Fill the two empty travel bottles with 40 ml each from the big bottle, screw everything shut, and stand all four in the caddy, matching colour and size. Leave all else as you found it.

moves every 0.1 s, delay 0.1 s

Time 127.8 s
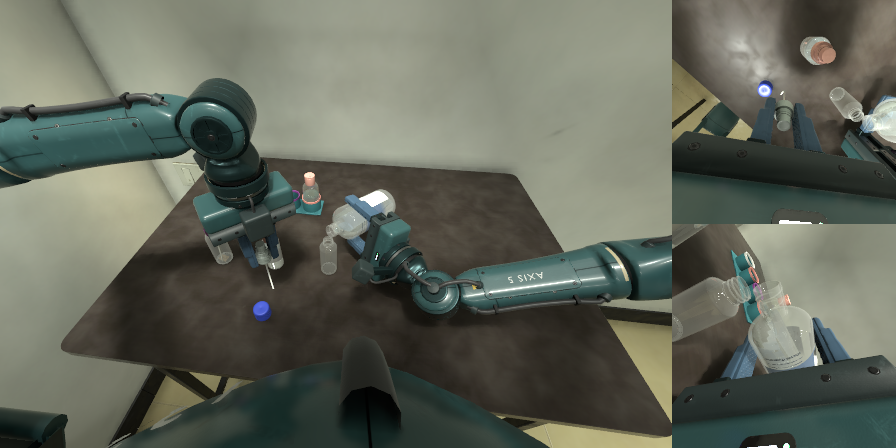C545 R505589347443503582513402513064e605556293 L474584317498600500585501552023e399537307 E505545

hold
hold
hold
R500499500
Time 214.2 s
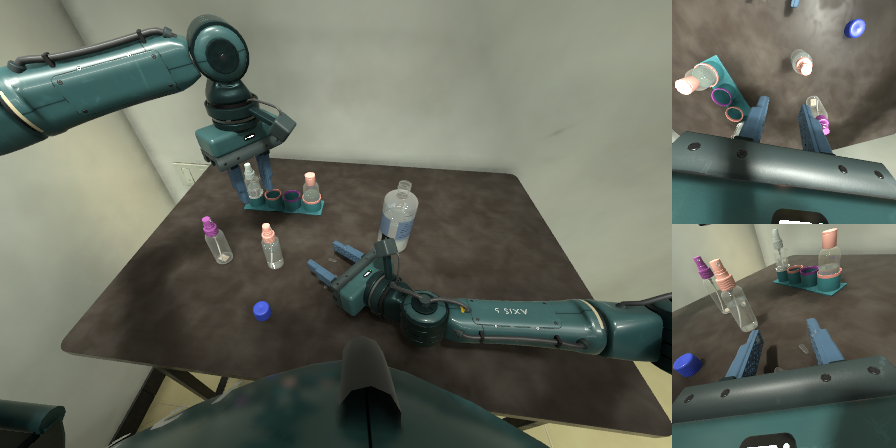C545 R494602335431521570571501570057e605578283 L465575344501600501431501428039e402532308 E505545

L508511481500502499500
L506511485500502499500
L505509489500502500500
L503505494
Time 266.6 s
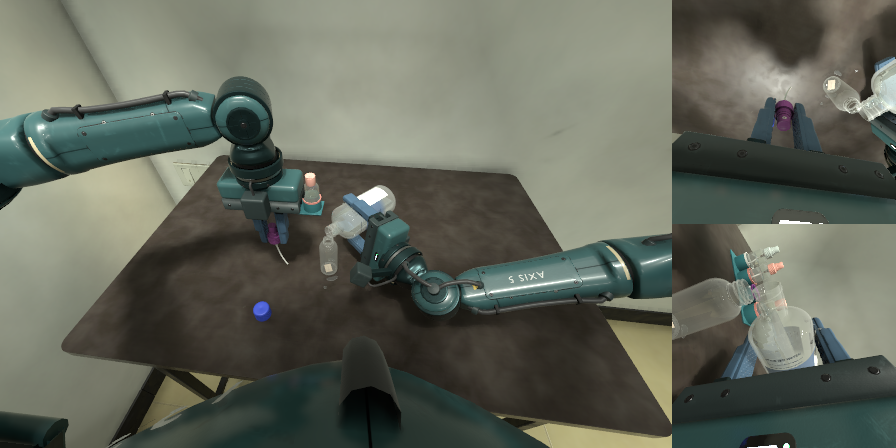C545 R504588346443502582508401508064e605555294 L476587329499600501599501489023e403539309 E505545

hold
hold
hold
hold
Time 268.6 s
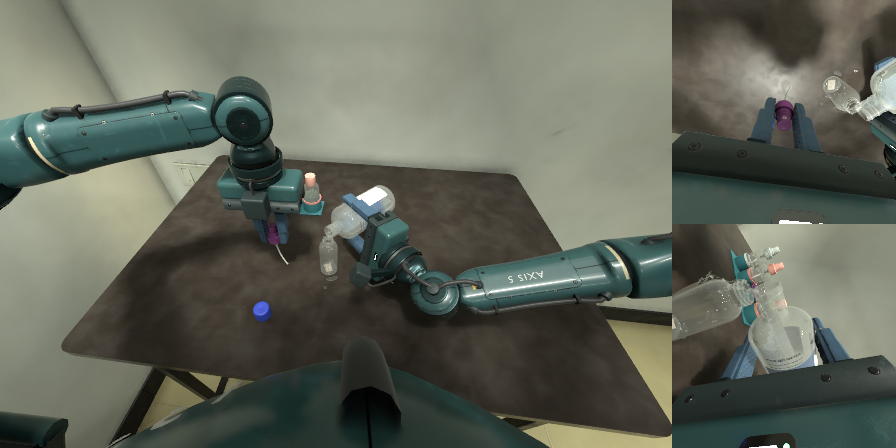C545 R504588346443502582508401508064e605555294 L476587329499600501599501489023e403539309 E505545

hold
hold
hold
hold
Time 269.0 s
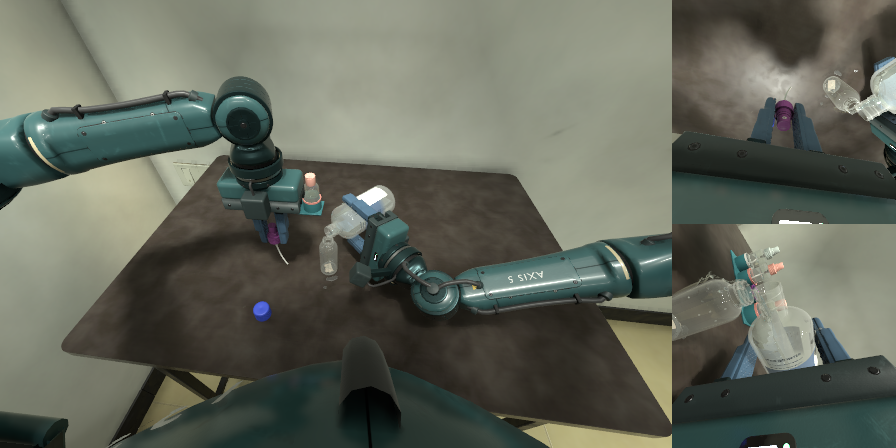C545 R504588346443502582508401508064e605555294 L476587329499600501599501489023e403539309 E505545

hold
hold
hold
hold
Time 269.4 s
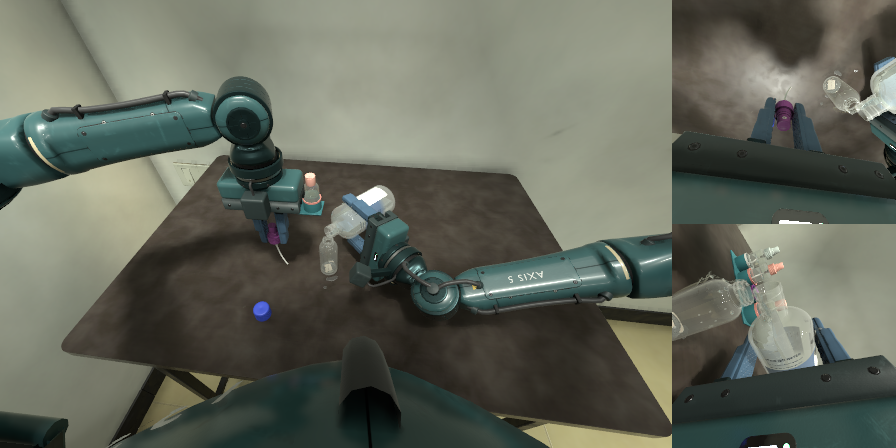C545 R504588346443502582508401508064e605555294 L476587329499600501599501489023e403539309 E505545

hold
hold
R501499500
hold
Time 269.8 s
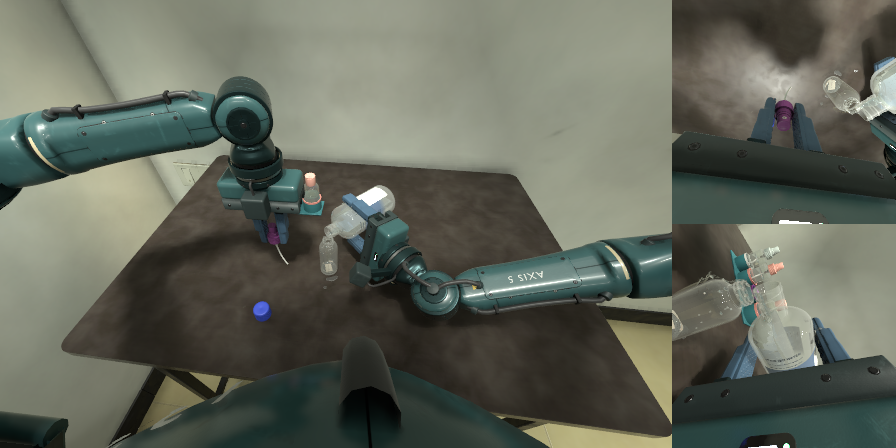C545 R504588346443502582508401508064e605555294 L476587329499600501599501489023e403539309 E505545

hold
hold
hold
R500500501
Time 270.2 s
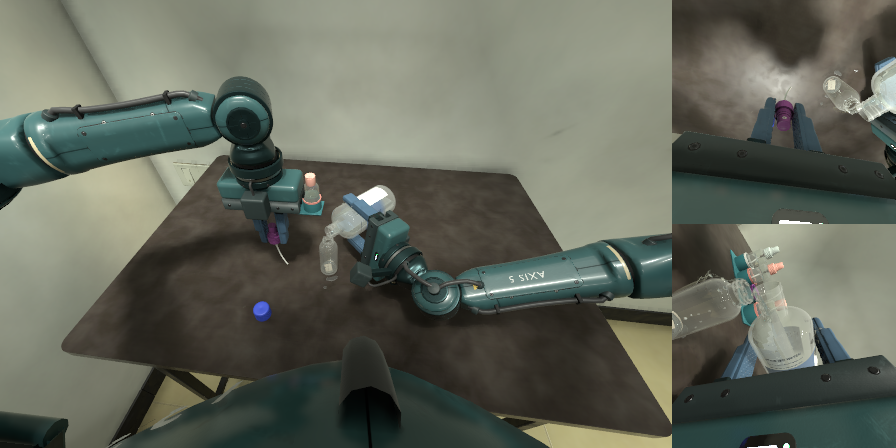C545 R504588346443502582508401508064e605555294 L476587329499600501599501489023e403539309 E505545

hold
R500500500
hold
hold
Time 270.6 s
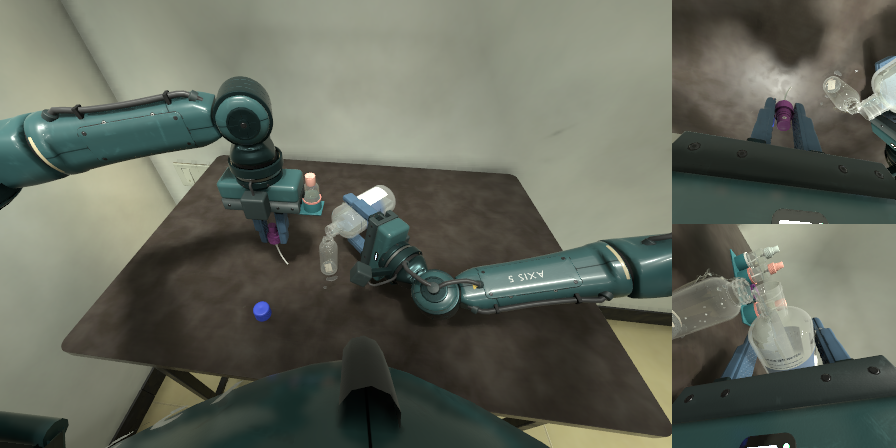C545 R504588346443502582508401508064e605555294 L476587329499600501599501489023e403539309 E505545

hold
R500500500501500499500
hold
hold
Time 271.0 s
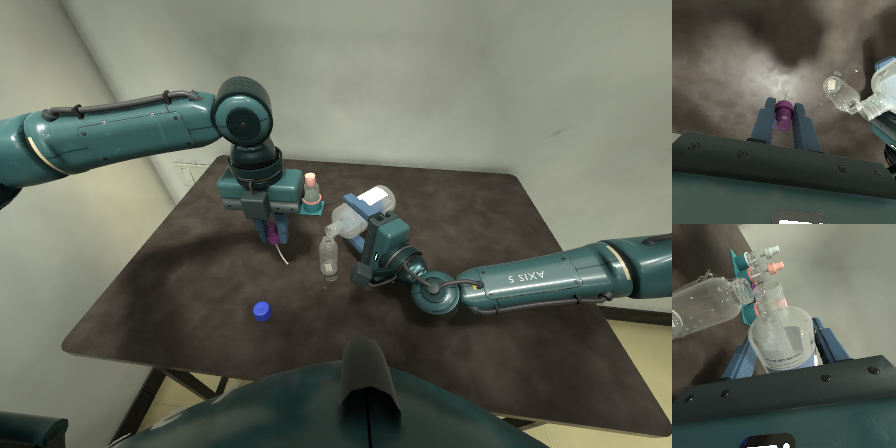C545 R504588346443502582508401507064e605555294 L476587329499600501599501489023e403539309 E505545

hold
R500499499
hold
hold
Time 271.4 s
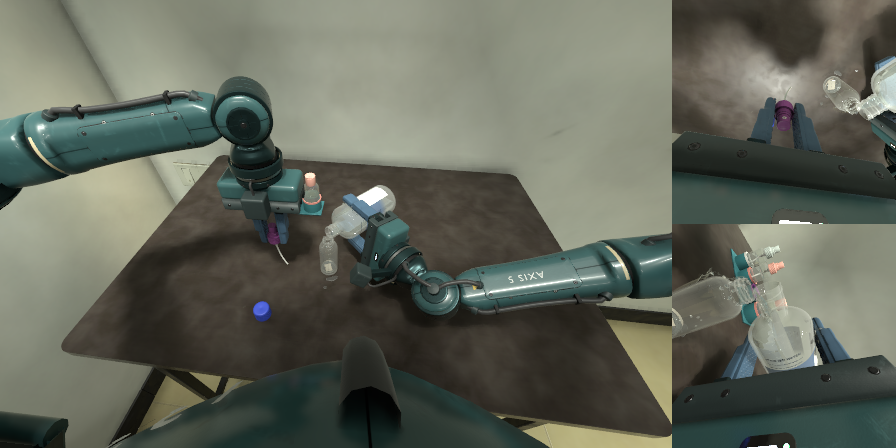C545 R504588346443502582507401507064e605555294 L476587329499600501599501489023e403539309 E505545

hold
hold
R500499501
hold
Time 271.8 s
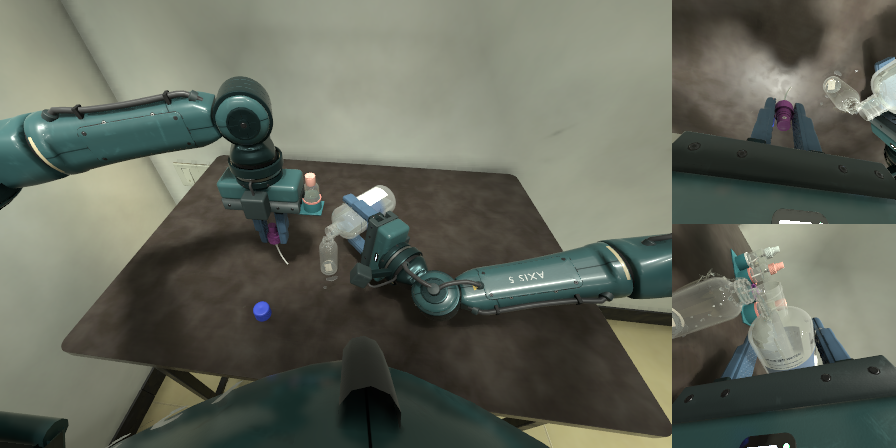C545 R504588346443502582507401507064e605555294 L476587329499600501599501489023e403539309 E505545

hold
hold
hold
hold
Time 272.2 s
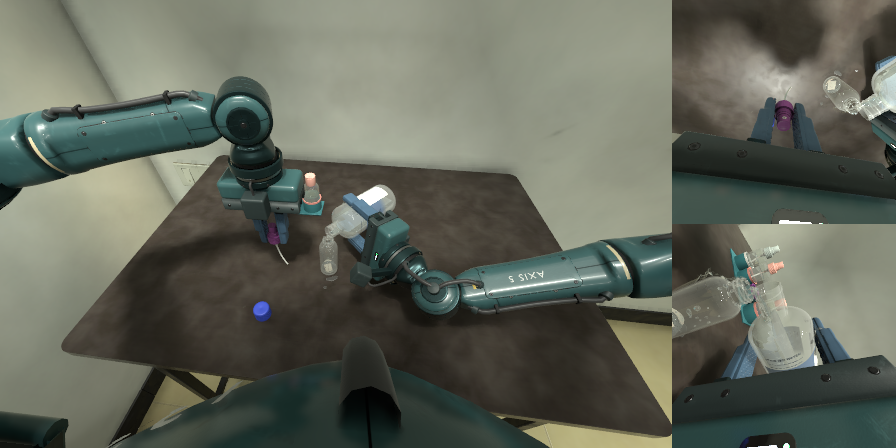C545 R504588346443502582507401507064e605555294 L476587329499600501599501489023e403539309 E505545

hold
hold
hold
hold
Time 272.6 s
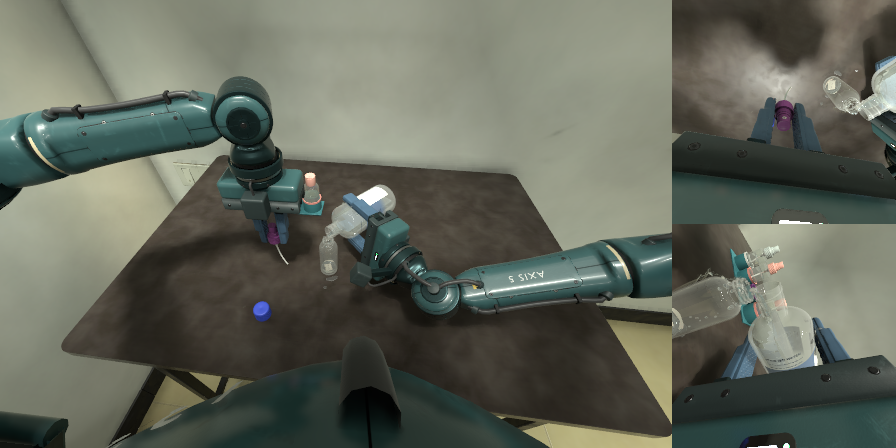C545 R504588346443502582507401507064e605555294 L476587329499600501599501489023e403539309 E505545

hold
hold
hold
hold
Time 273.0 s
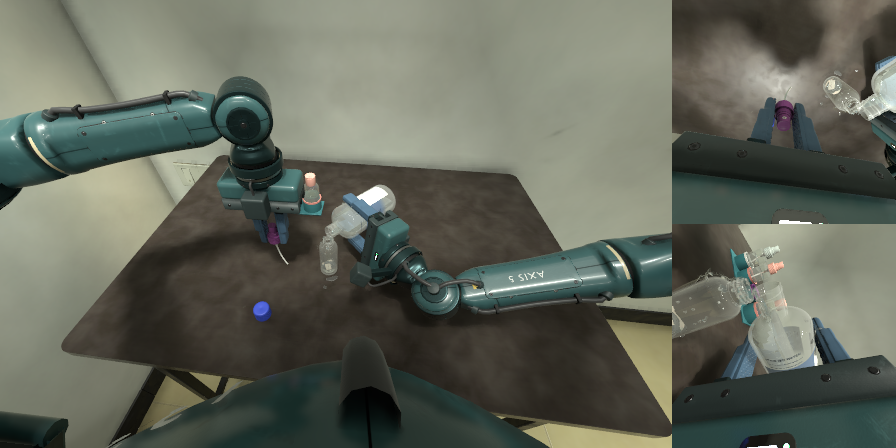C545 R504588346443502582507401507064e605555294 L476587329499600501599501489023e403539309 E505545

hold
R501499500
hold
R500499499501500500500
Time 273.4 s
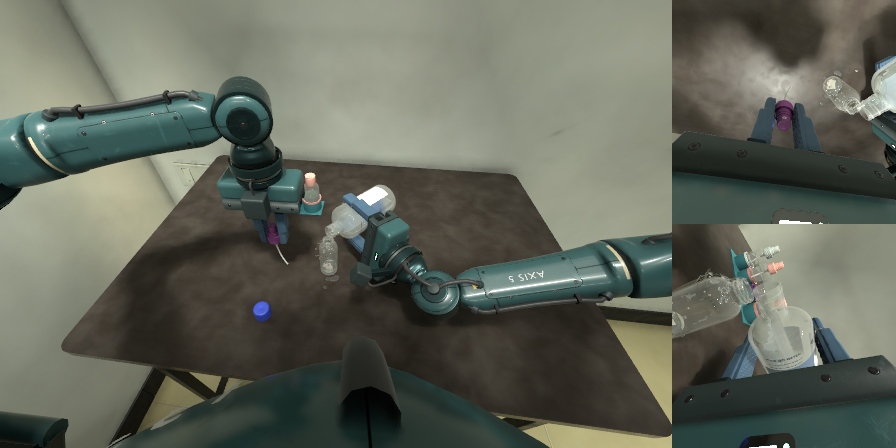C545 R504588346443502582507401507064e605555294 L476587329499600501599501489023e403539309 E505545

hold
hold
R501500500
hold
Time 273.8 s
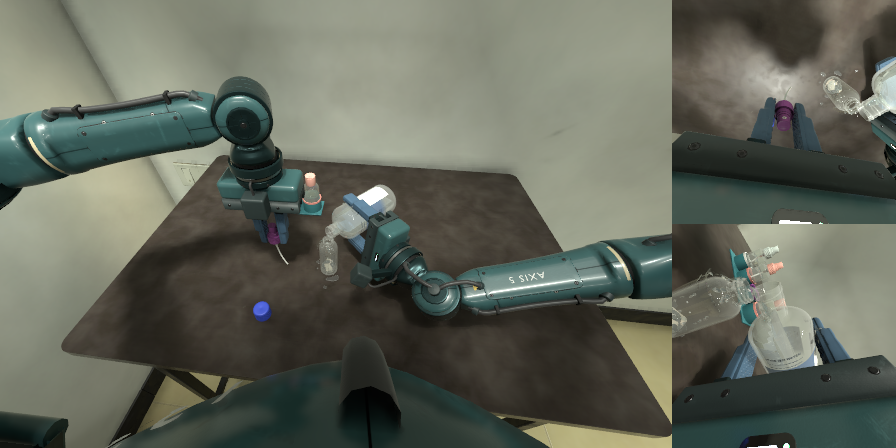C545 R505588346443501582508401507064e605555294 L476587329499600501599501489023e403539309 E505545

R500500500
hold
hold
hold
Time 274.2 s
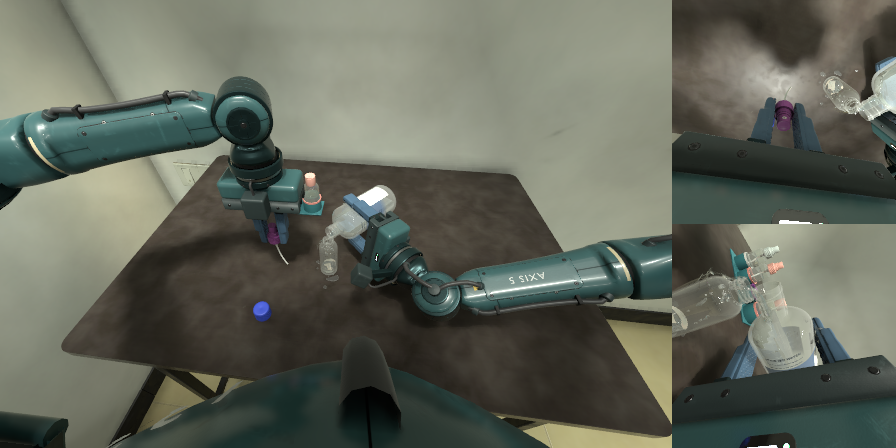C545 R505588346443501582508401507064e605555294 L476587329499600501599501489023e403539309 E505545

hold
hold
hold
hold
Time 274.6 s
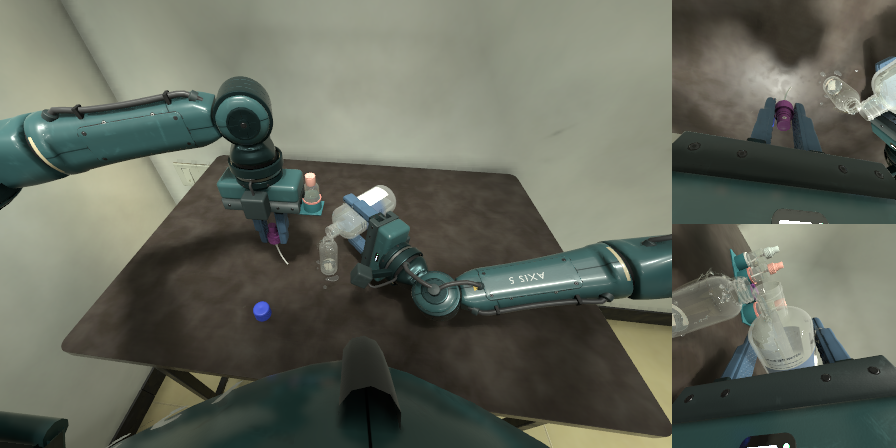C545 R505588346443501582508401507064e605555294 L476587329499600501599501489023e403539309 E505545

hold
hold
hold
hold
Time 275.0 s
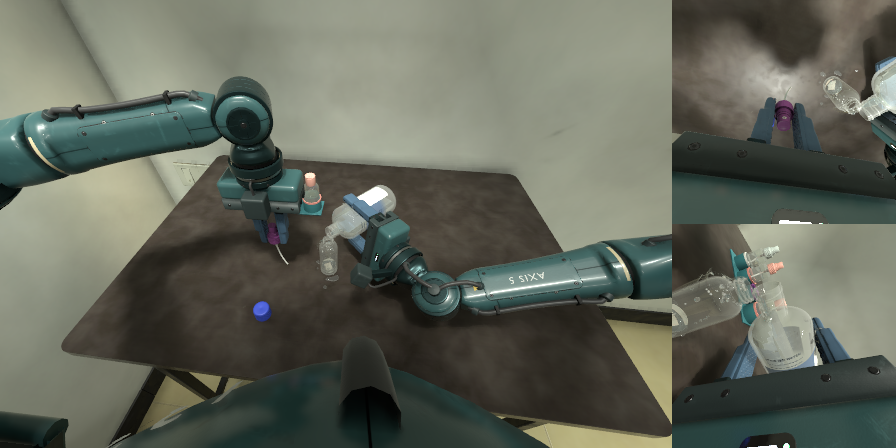C545 R505588346443501582508401507064e605555294 L476587329499600501599501489023e403539309 E505545

hold
hold
hold
hold
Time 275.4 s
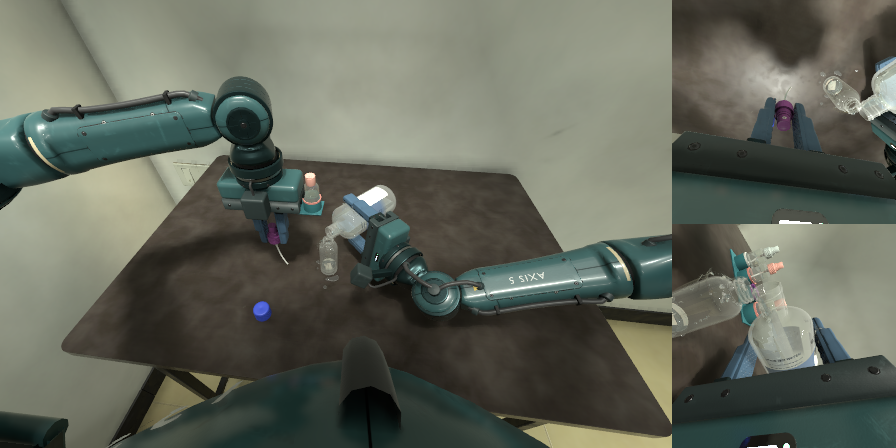C545 R505588346443501582508401507064e605555294 L476587329499600501599501489023e403539309 E505545

hold
hold
hold
hold
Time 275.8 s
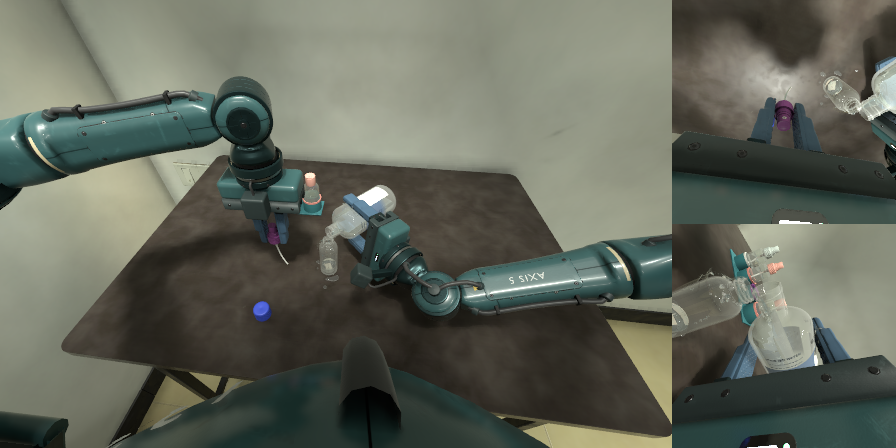C545 R505588346443501582508401507064e605555294 L476587329499600501599501489023e403539309 E505545

hold
hold
hold
hold
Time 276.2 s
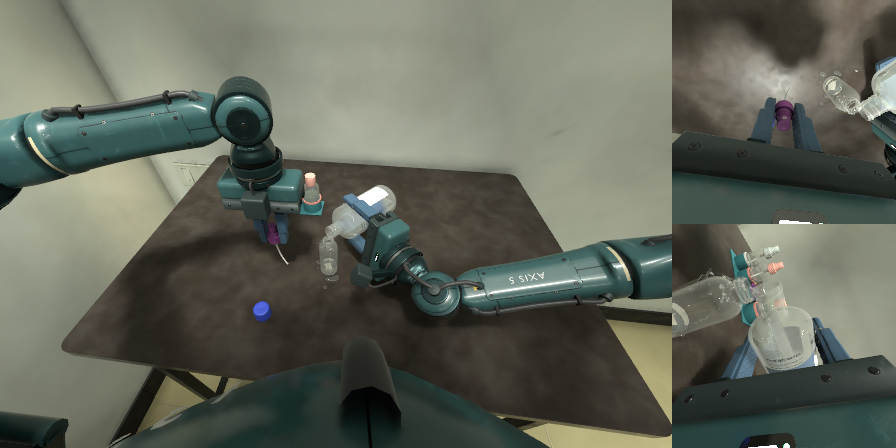C545 R505588346443501582508401507064e605555294 L476587329499600501599501489023e403539309 E505545

hold
hold
hold
hold
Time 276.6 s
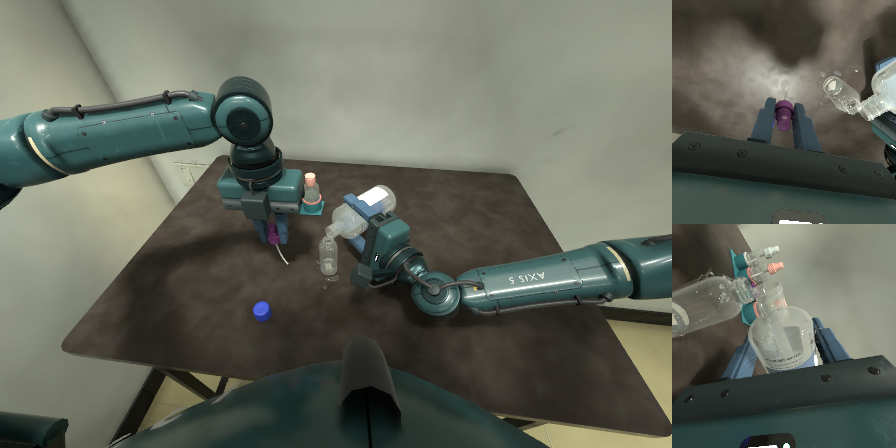C545 R505588346443501582508401507064e605555294 L476587329499600501599501489023e403539309 E505545

hold
hold
hold
hold
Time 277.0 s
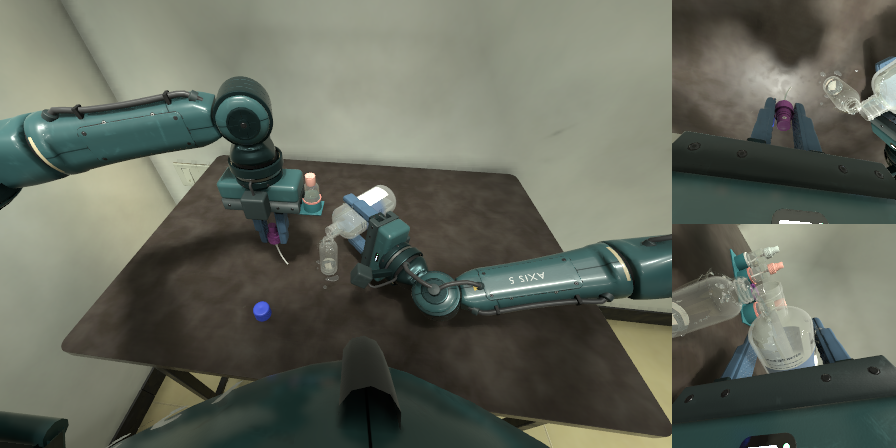C545 R505588346443501582508401507064e605555294 L476587329499600501599501489023e403539309 E505545

hold
R500500501
R500499501
R500499501
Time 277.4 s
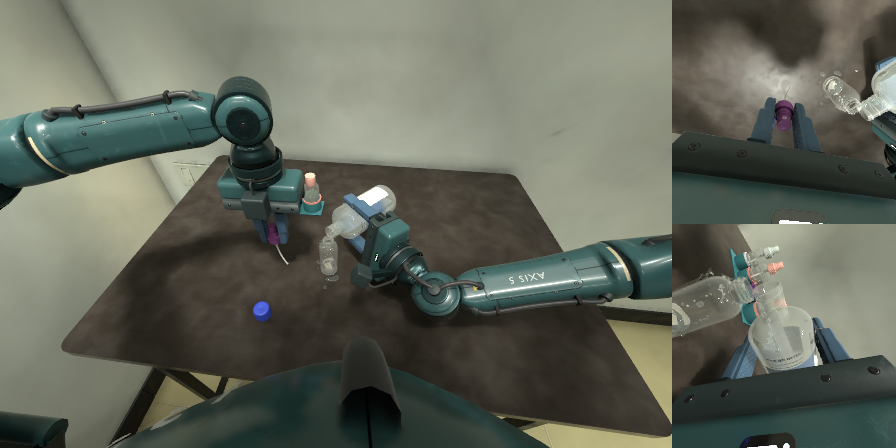C545 R505588346443501582508401507064e605555294 L476587329499600501599501489023e403539309 E505545

hold
hold
hold
hold
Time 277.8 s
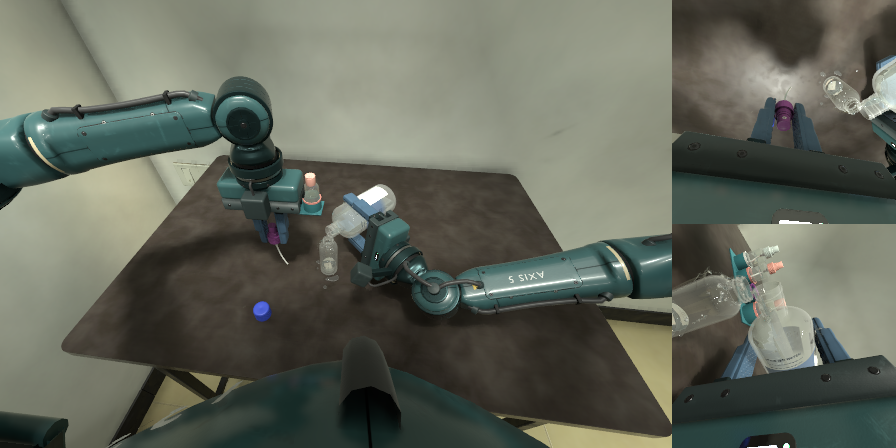C545 R505588346443501582508401507064e605555294 L476587329499600501599501489023e403539309 E505545

hold
hold
hold
hold
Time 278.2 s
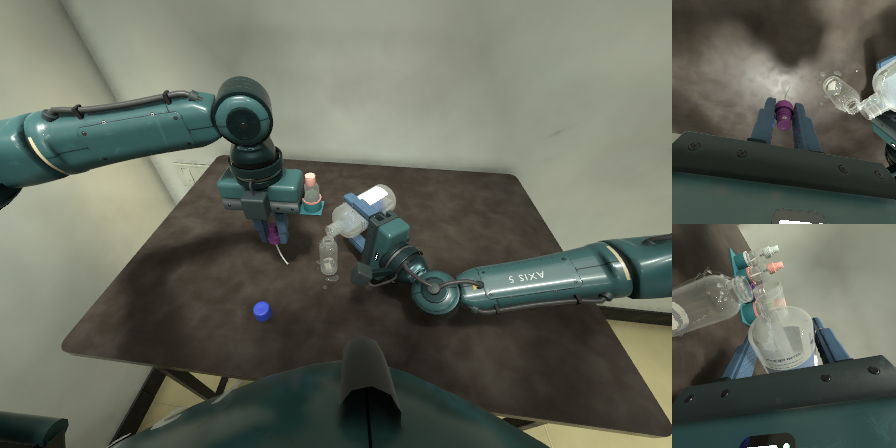C545 R505588346443501582508401507064e605555294 L476587329499600501599501489023e403539309 E505545

hold
hold
R500500501
hold
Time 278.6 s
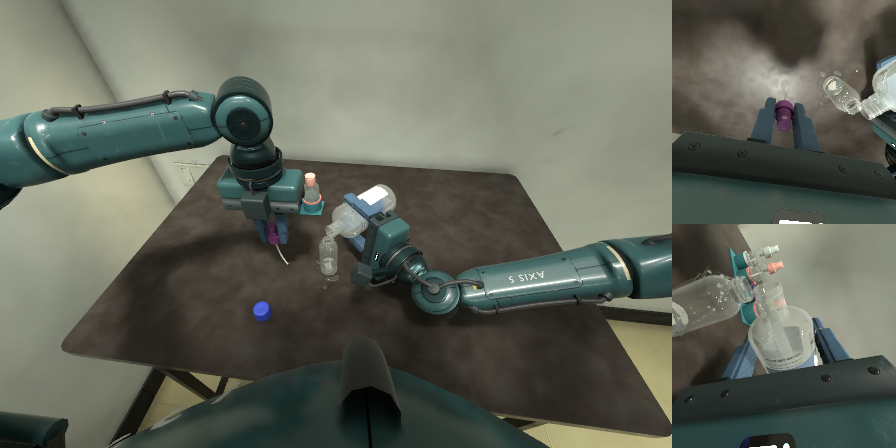C545 R505588346443501582508401507064e605555294 L476587329499600501599501489023e403539309 E505545

hold
hold
hold
hold
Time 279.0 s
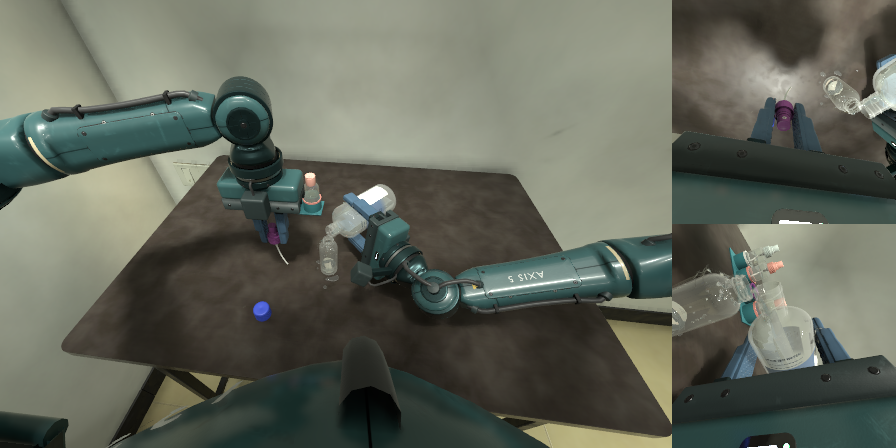C545 R505588347443501582508401507064e605555294 L476587329499600501599501489023e403539309 E505545

hold
hold
hold
R500500500501500499500
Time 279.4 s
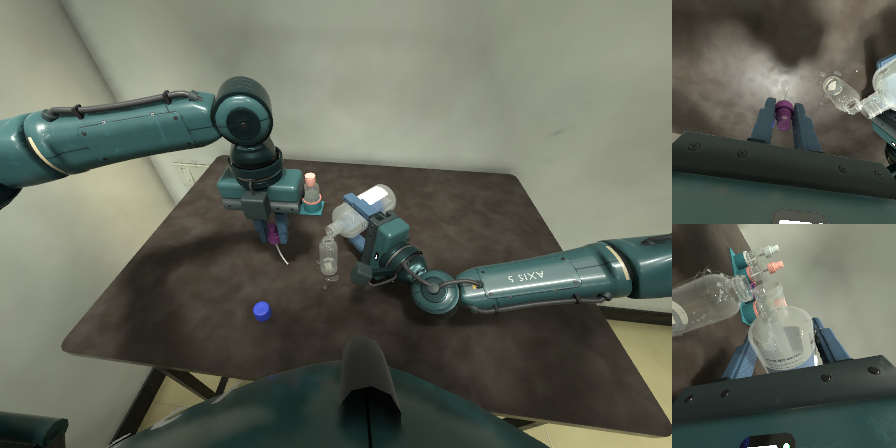C545 R505588347443501582508401507064e605555294 L476587329499600501599501489023e403539309 E505545

hold
hold
R500499500
R500499499
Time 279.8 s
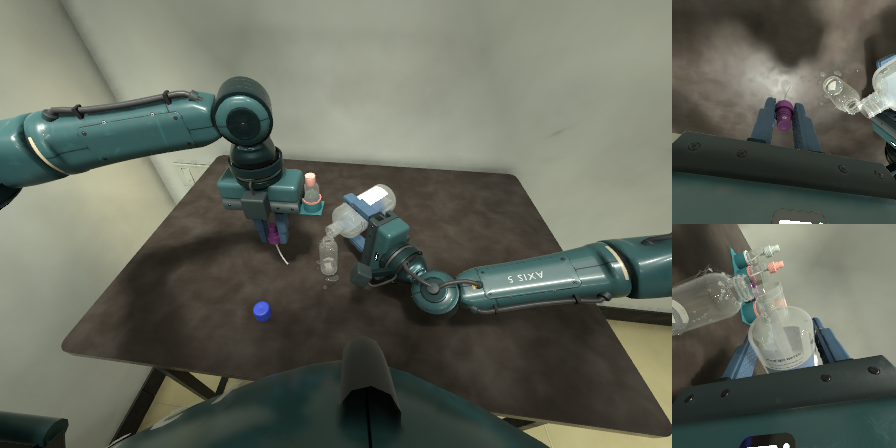C545 R505588347443501582507400506064e605555294 L476587329499600501599501489023e403539309 E505545

hold
R500499499
hold
hold
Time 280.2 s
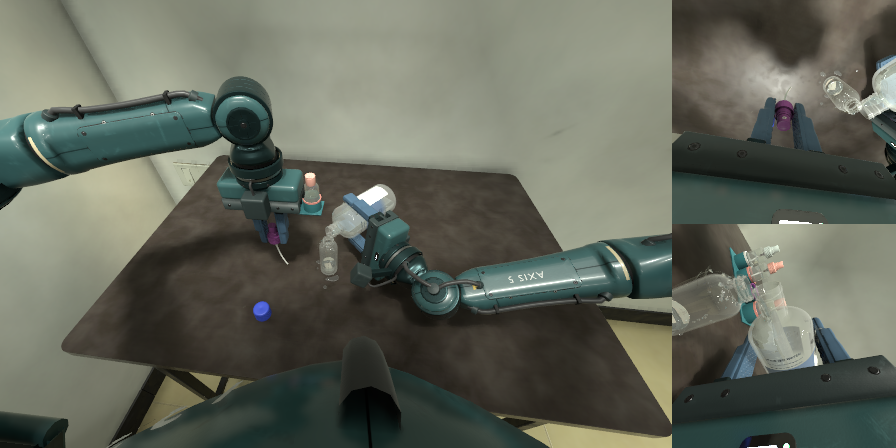C545 R505588346443501582507400506064e605555294 L476587329499600501599501489023e403539309 E505545

hold
R501500500
hold
R500501500
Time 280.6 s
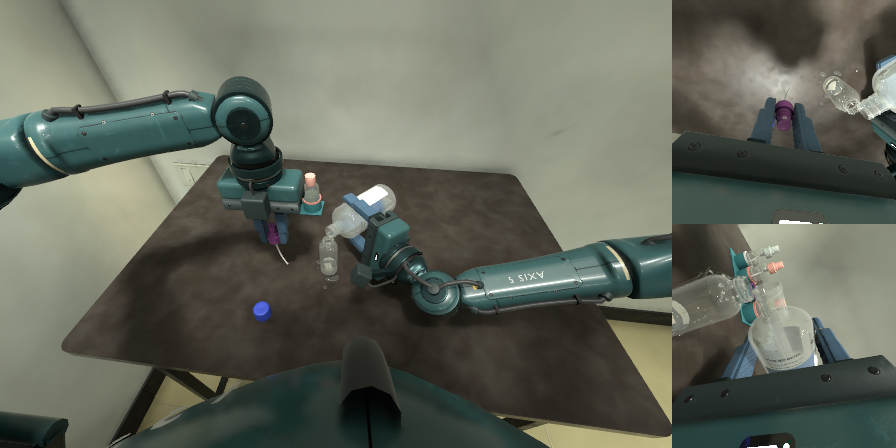C545 R505588346443501582507400506064e605555294 L476587329499600501599501489023e403539309 E505545

R499500500
hold
hold
hold
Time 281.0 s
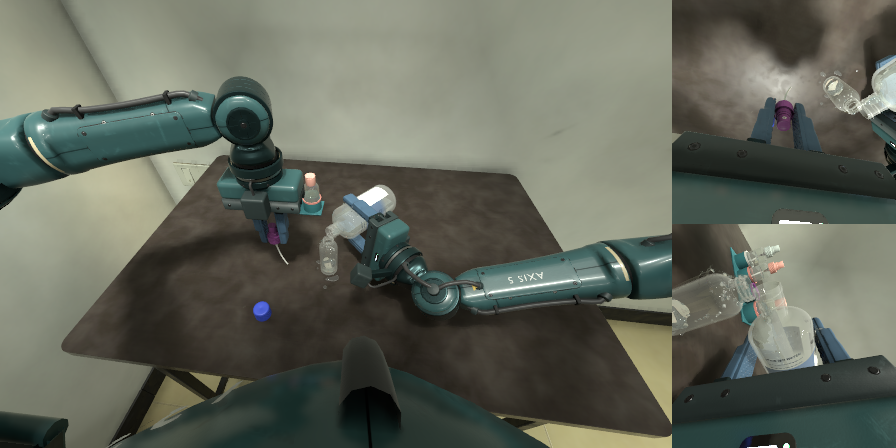C545 R505588346443501582507400506064e605555294 L476587329499600501599501489023e403539309 E505545

hold
hold
hold
hold
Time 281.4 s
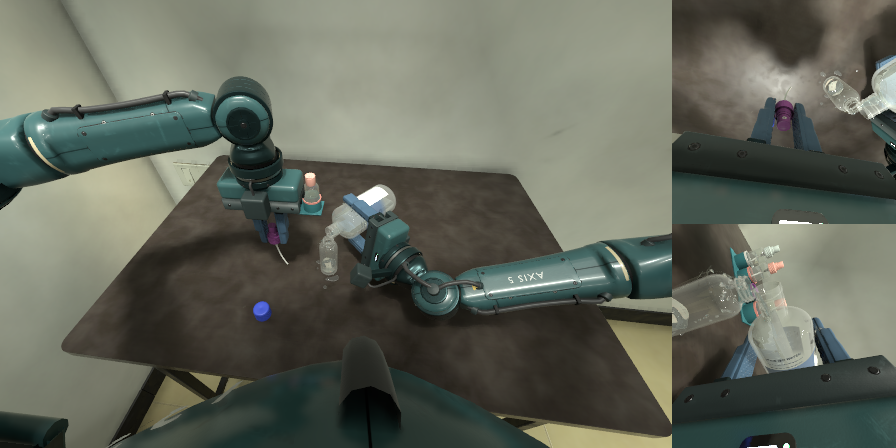C545 R505588346443501582507400506064e605555294 L476587329499600501599501489023e403539309 E505545

hold
hold
hold
hold
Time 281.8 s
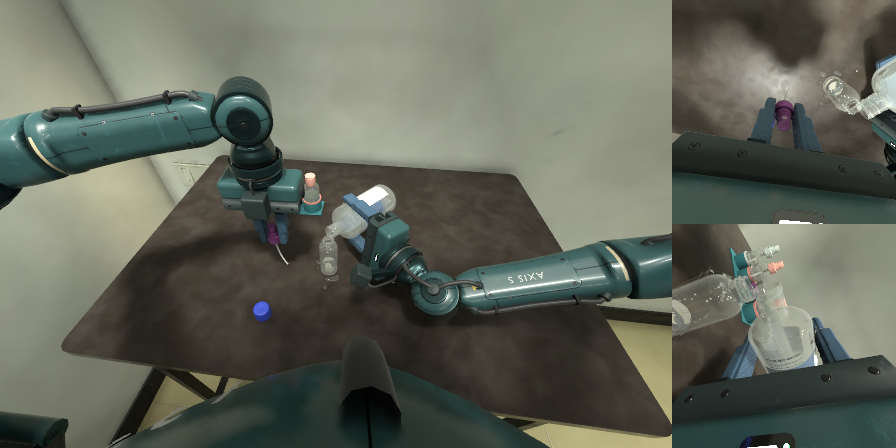C545 R505588346443501582507400506064e605555294 L476587329499600501599501489023e403539309 E505545

hold
hold
hold
hold
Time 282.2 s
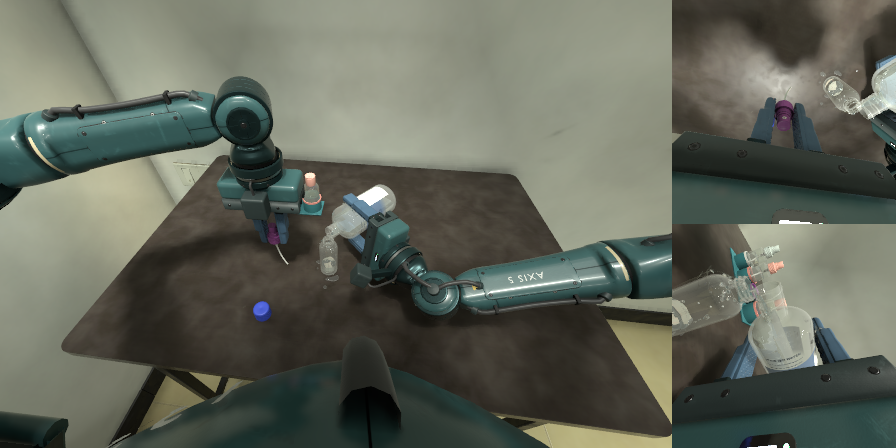C545 R505588346443501582507400506064e605555294 L476587329499600501599501489023e403539309 E505545

hold
hold
hold
hold
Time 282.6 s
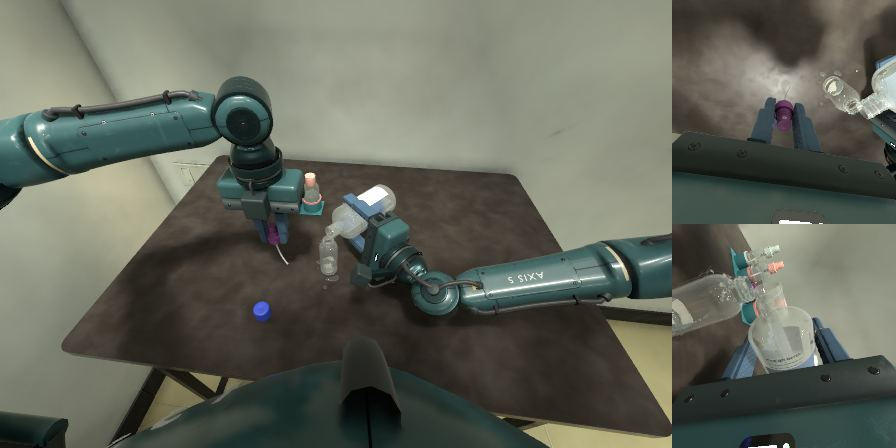C545 R505588346443501582507400506064e605555294 L476587329499600501599501489023e403539309 E505545

hold
hold
hold
hold
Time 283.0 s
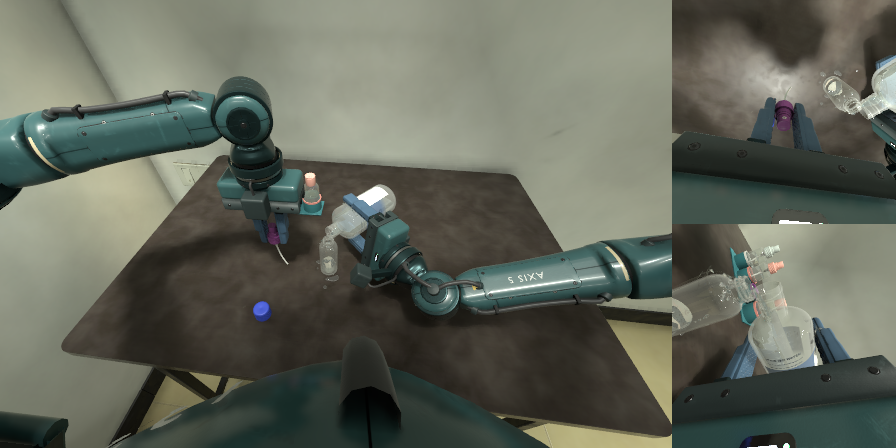C545 R505588346443501582507400506064e605555294 L476587329499600501599501489022e403539309 E505545

hold
hold
hold
hold
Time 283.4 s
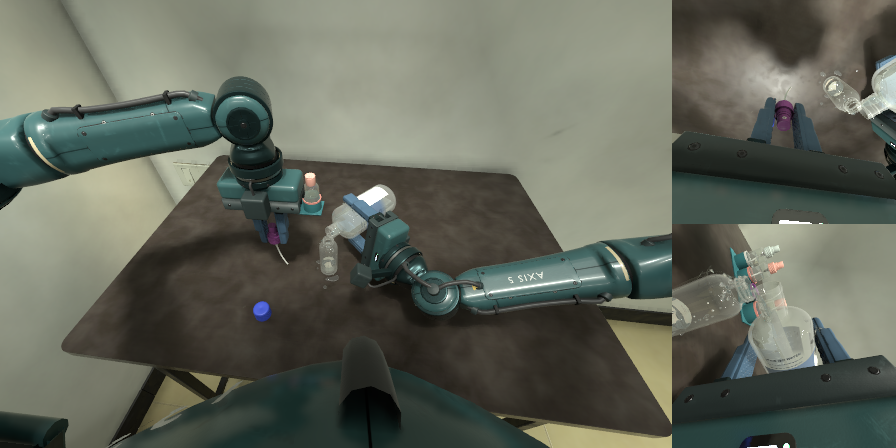C545 R505588346443501582507400506064e605555294 L476587329499600501599501489022e403539309 E505545

hold
hold
hold
hold
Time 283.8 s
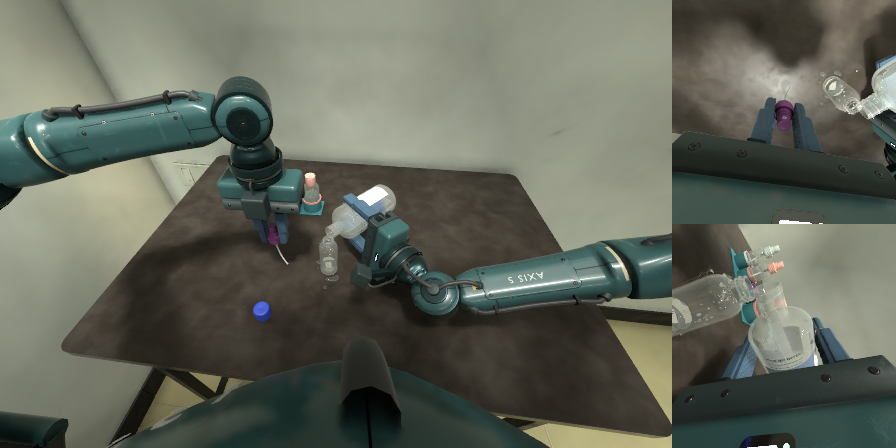C545 R505588346443501582507400506064e605555294 L476587329499600501599501489022e403539309 E505545

hold
hold
hold
R500499501
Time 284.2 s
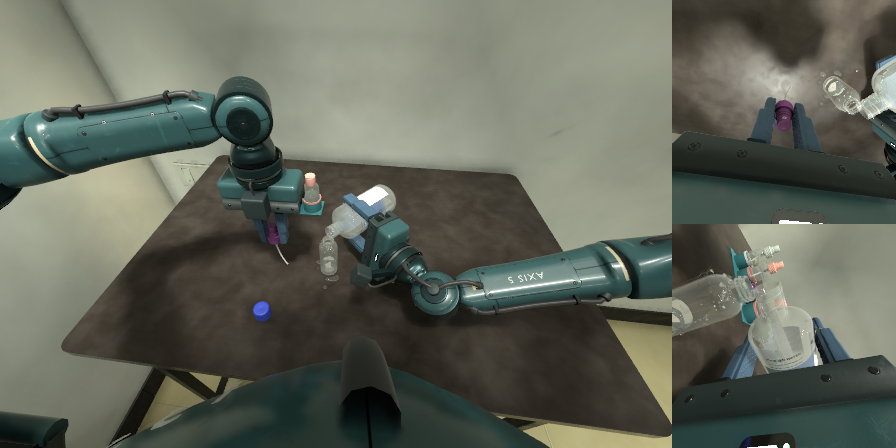C545 R505588346443501582507400506064e605555294 L476587329499600501599501489022e403539309 E505545

hold
R500498500
hold
hold
